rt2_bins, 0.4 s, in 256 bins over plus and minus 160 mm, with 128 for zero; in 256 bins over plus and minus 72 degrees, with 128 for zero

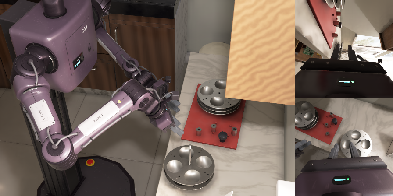R 530 -53 194, 46 35 -82, 60 -80 0, 35. L 441 152 78, 91 -42 -7, 6 -3 100, 26. Base. Camera 931 -1078 1387, -33 65 -69, 91 41 -4

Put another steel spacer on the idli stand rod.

0 142 199 100 128 128 129 175 128 201 126 128 128 126 188 128 128 128
